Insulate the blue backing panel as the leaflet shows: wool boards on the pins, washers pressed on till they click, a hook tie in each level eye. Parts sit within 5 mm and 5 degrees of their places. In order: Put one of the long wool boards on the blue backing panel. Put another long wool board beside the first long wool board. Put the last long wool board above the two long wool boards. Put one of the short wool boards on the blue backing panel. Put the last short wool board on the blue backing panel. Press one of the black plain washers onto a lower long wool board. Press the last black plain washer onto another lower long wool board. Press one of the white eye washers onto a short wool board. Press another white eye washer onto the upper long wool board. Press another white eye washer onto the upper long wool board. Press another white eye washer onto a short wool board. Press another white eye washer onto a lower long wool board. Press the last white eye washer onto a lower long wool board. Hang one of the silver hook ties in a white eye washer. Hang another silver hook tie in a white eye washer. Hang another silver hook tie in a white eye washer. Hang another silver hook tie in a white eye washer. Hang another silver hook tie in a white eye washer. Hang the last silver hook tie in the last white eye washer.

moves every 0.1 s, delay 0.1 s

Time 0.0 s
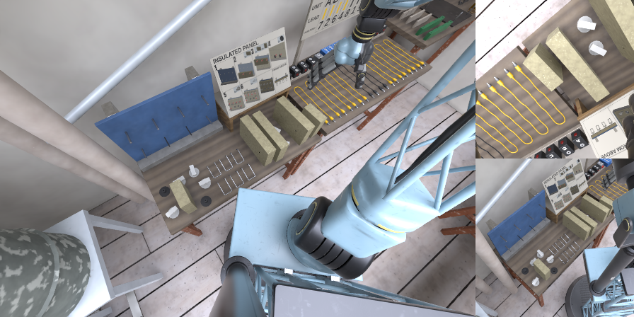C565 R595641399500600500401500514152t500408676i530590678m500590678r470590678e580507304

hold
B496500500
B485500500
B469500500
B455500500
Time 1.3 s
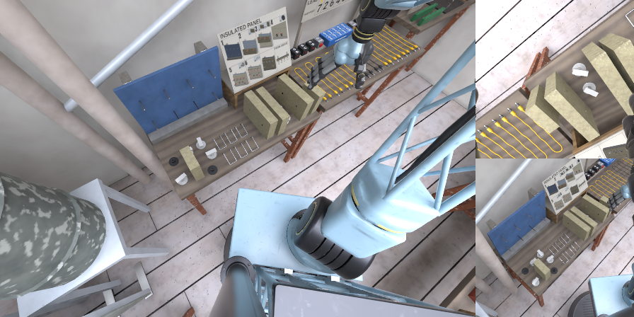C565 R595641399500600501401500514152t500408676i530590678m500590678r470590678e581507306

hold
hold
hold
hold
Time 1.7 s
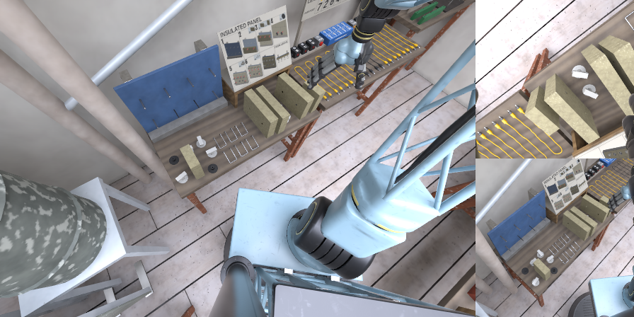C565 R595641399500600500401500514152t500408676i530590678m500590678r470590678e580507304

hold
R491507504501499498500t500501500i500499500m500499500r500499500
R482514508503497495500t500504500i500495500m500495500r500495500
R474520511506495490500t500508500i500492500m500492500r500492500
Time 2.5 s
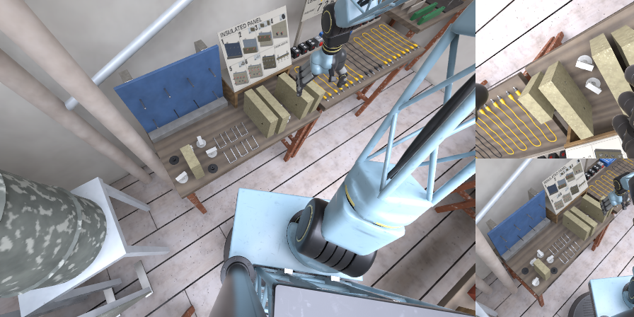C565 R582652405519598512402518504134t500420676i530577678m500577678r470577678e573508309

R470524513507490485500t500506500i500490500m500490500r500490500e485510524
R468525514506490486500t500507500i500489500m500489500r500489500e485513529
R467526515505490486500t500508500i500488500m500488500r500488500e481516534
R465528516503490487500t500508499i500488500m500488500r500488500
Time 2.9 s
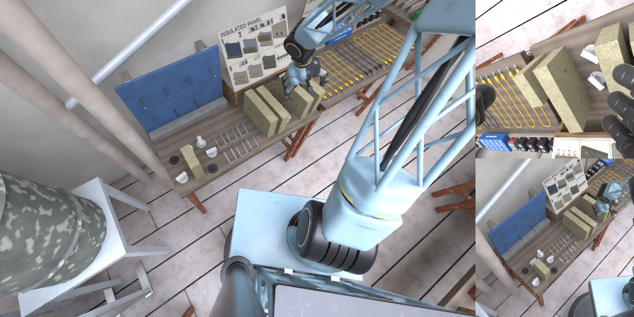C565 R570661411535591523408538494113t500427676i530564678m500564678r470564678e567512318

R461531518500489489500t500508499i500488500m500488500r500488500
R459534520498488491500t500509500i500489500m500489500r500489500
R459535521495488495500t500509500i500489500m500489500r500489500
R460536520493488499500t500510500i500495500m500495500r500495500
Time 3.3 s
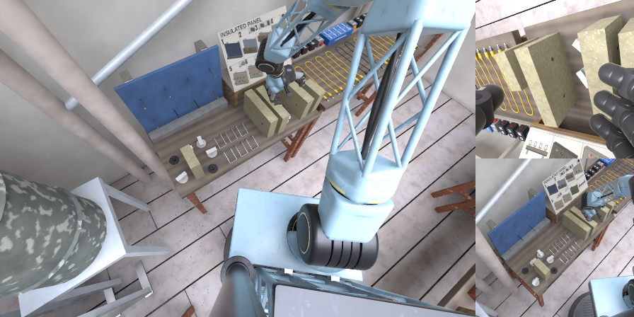C565 R555674418544585528416550479090t500436676i530550678m500550678r470550678e558521334

R462536520491488503500t500511500i500495500m500495500r500495500
R463537519490487506500t500511500i500496500m500496500r500496500
R466538519489487508500t500511500
R471537516490489509500t500501500i500499500m500499500r500499500e517536531
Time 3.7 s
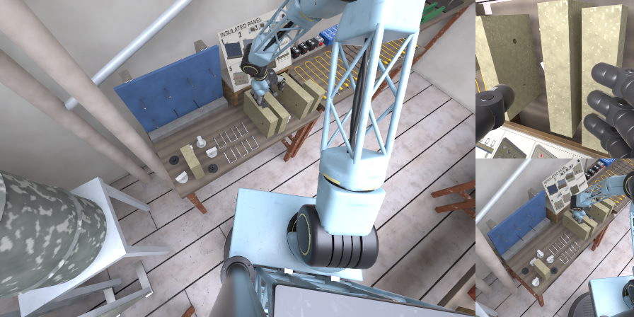C565 R539689426536590523419543459073t500448676i530544678m500544678r470544678e555534349

R479533511493493507500t500509499i500494499m500494499r500494499
R489525507496496504500t500502500i500499500m500499500r500499500
R495512503i500499500m500499500r500499500
Rt500501500i500502500m500502500r500502500
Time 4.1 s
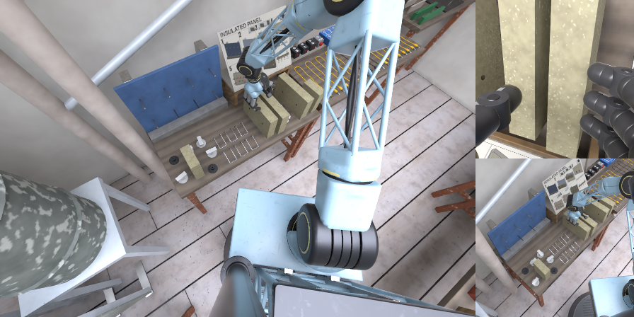C565 R531701430528595517421533448064t500454676i530541678m500541678r470541678e559547360

hold
Ri500501500m500501500r500501500
R500501500
R498511499t500501500
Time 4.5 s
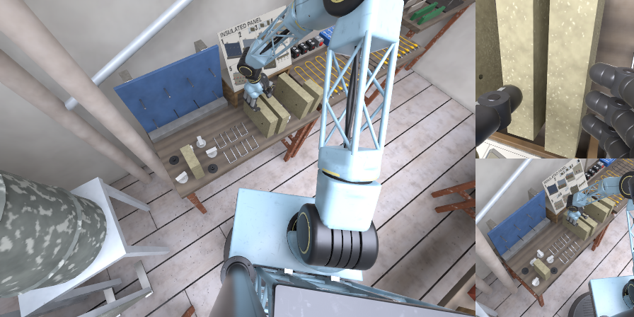C565 R531701430527595517421532448065t500454676i530542678m500542678r470542678e559547360

R495523497500500501500
R494531497
R496529498
R499524499
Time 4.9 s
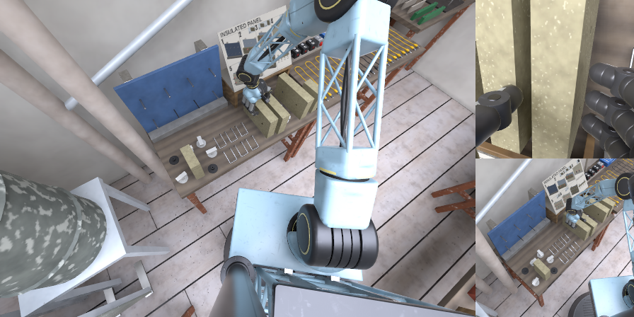C565 R529711429526595517420531448064t500455676i530542678m500542678r470542678e557552363

R500519500t500501500i500499500m500499500r500499500
R500512500i500496500m500496500r500496500
R502504501i500492500m500492500r500492500
R504500502i500490500m500490500r500490500
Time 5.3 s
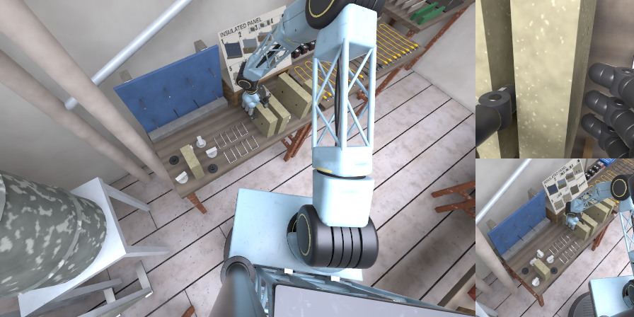C565 R529717429526595517420532448062t500455676i530540678m500540678r470540678e554557366

R505500502t500505500i500499500m500499500r500499500
R504500502t500513498i500498499m500498499r500498499
Rt500520496i500494498m500494498r500494498
Rt500520495i500491498m500491498r500491498
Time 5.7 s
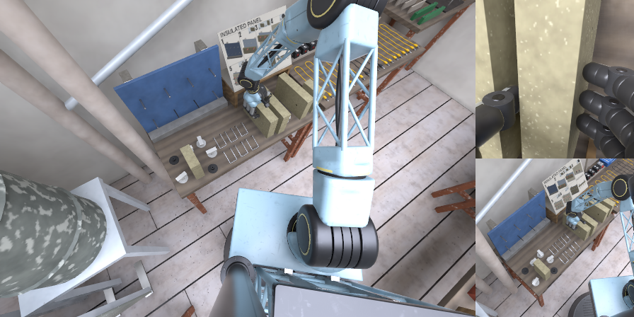C565 R531717430526595517420531448052t500461675i530536678m500536678r470536678e555557367

Rt500518496i500488498m500488498r500488498
hold
R501500500
hold
hold
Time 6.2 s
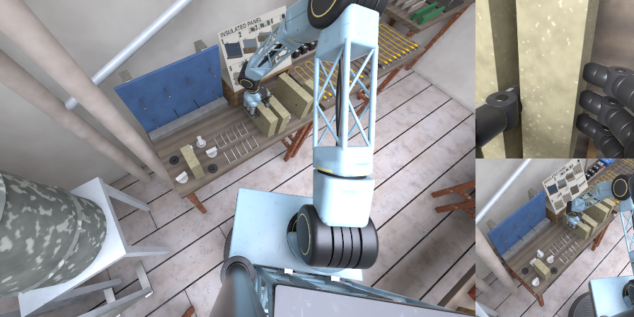C565 R531717430526595517420531448048t500463675i530535678m500535678r470535678e555557367

R500500500
R500495500
R500484500e505490494
R498474499500499500500e507484490
R491469497500496500500e505481487
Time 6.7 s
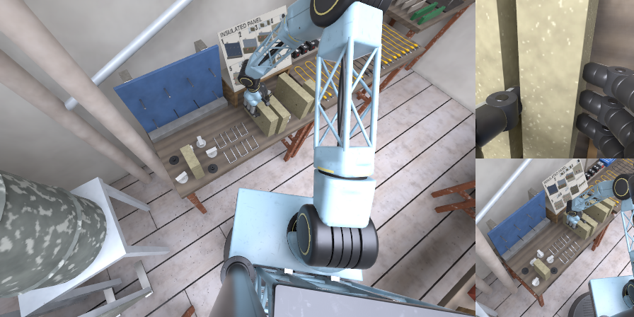C565 R531714430526595517420532448048t500463675i530535678m500535678r470535678e556556366

R482471493499493501500
R469473488498487501500
R459477484497483501500
R452480481497481502500
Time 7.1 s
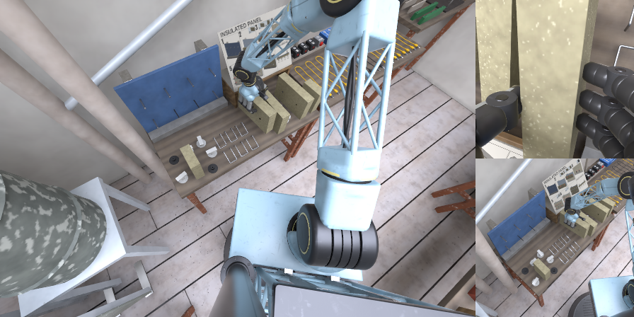C565 R522702426523595519428530437048t500463675i530535678m500535678r470535678e557548360

R451483481497481502500
R452484481497480502500
R450486481498480502500e493495497
R449488481499480502500
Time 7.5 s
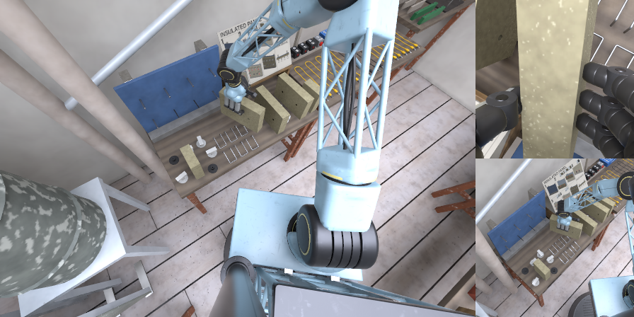C565 R502695419515597521447526419048t500463675i530535678m500535678r470535678e553543357

R450491480499480502500
R450493480499479502500
R449497480500480501500
R448501481500480501500
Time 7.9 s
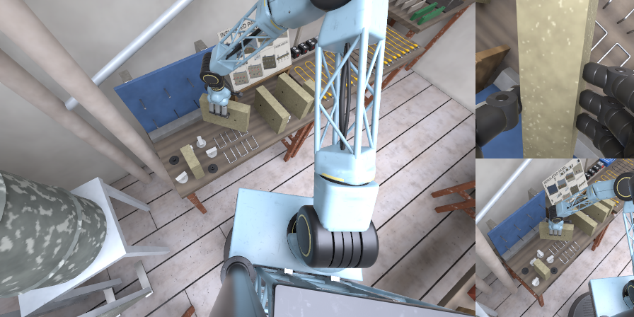C565 R481692411507597523472524407048t500463675i530535678m500535678r470535678e548542356

R449505480500480501500e482511506
R450508481501480502500e482513508
R451512481501480502500
R450514481502480501500
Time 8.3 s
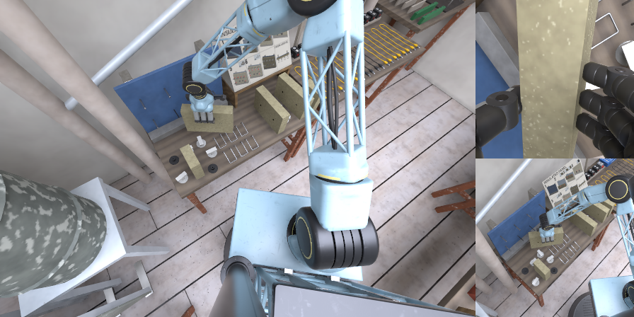C565 R460695403499597525499525403048t500463675i530535678m500535678r470535678e540546358

R450516481502480501500
R450516483503480501500
R451515486503480501500e473521506
R450515488504480501500e473522506
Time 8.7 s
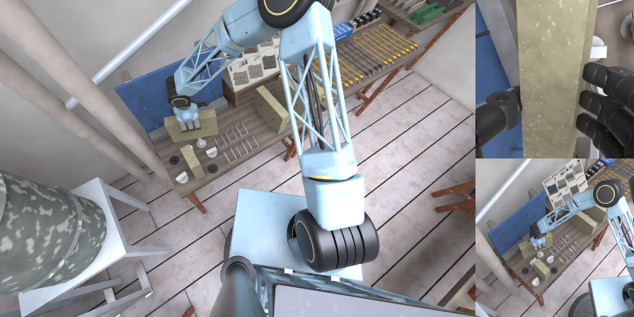C565 R440701396491596526526528407048t500463675i530535678m500535678r470535678e528553361

R450512493504481502500
R452509498504483501500
R459506506503487501500
R471503512502492501500
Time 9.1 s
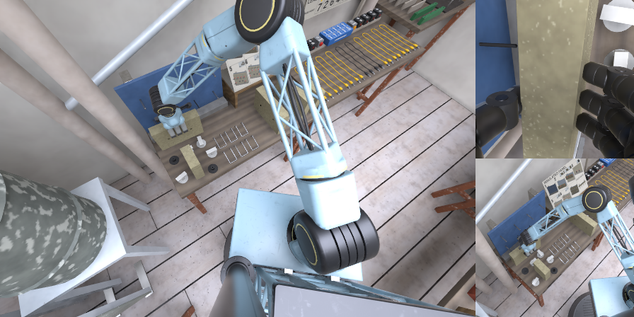C565 R420706394484595528548532418048t500463675i530535678m500535678r470535678e517562363

R484501514
R494499509
hold
hold
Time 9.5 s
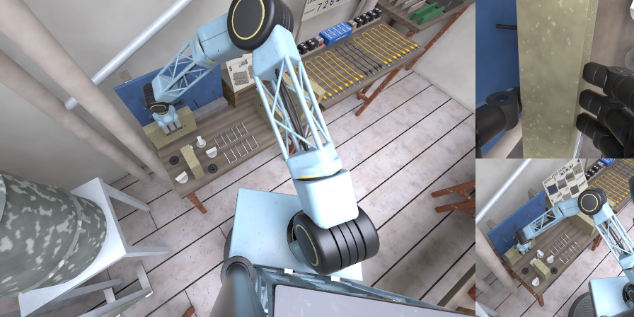C565 R413707398482594528552533421048t500463675i530535678m500535678r470535678e513568364

hold
hold
R496500504
R493501507499500499500
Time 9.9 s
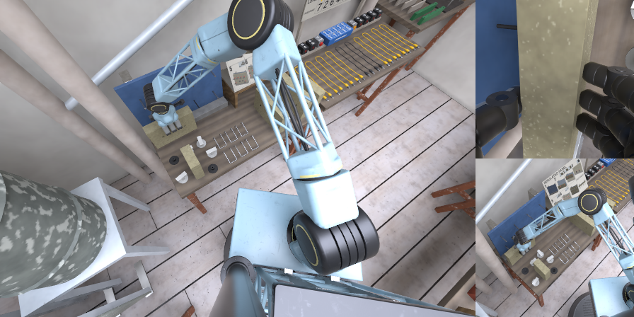C565 R413707398482594528551533421048t500463675i530535678m500535678r470535678e513568364

R492501508
R494500507
R496499506
R496499506
